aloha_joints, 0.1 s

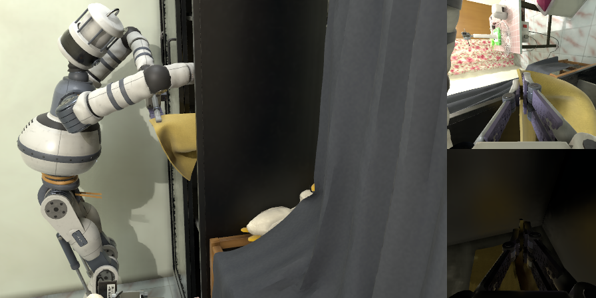R joints 130 24 61 65 -113 -54 -111, 696 -241 1042, 82 -23 -53, -27 -96 1, 3. L joints 148 4 66 111 -28 -3 67, 278 -226 1021, 3 -85 -52, 1 52 -85, 3. Torso joints 422. Camera 113 -1760 1406, 23 92 -31, 97 -25 -1
[2.583, 0.066, 1.158, 1.934, -0.494, -0.060, 1.161, 0.02, 2.274, 0.424, 1.068, 1.140, -1.978, -0.944, -1.942, 0.03, 0.422]

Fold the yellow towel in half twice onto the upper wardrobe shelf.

[2.756, -0.035, 1.131, 1.857, -0.419, -0.202, 1.244, 0.00, 2.273, 0.423, 1.068, 1.140, -1.980, -0.944, -1.939, 0.00, 0.422]
